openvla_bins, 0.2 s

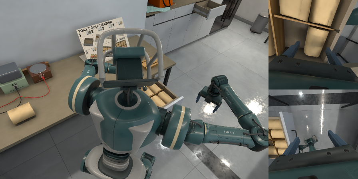R 424 94 1037, -1 64 77, 75 51 -41, 98. L -25 52 1274, -26 76 59, -75 23 -62, 89. Base. Camera 1727, 7 -69 -72

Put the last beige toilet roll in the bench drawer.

128 128 128 128 128 128 227 125 110 108 128 127 127 205 128 128 128
